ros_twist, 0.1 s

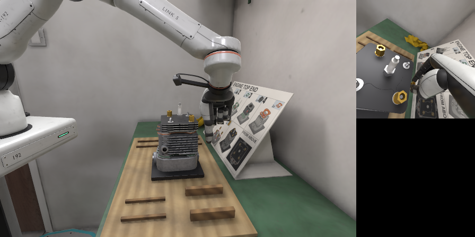R 678 210 904, 1 0 -100, -5 100 0, 0, tips 22 51 176, 23 81 178, 9 65 89, -15 60 80, -31 60 72. Base. Camera 686 -410 1144, -18 94 -28, 98 18 -1

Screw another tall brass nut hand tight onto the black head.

twist: {linear: {x: -0.005, y: 0.012, z: 0.220}, angular: {x: 0.03, y: 0.06, z: 0.98}}
gripper: {position: 0.000}
thumb: {thumb_x: 0.000, thumb_y: 0.000, thumb_z: 0.000}
index: {index_x: 0.000, index_y: 0.000, index_z: 0.000}
middle: {middle_x: 0.000, middle_y: 0.000, middle_z: 0.000}
ring: {ring_x: 0.000, ring_y: 0.000, ring_z: 0.000}
little: {little_x: 0.000, little_y: 0.000, little_z: 0.000}
cmd_vel: {linear: {x: 0.000, y: 0.000}, angular: {z: 0.00}}
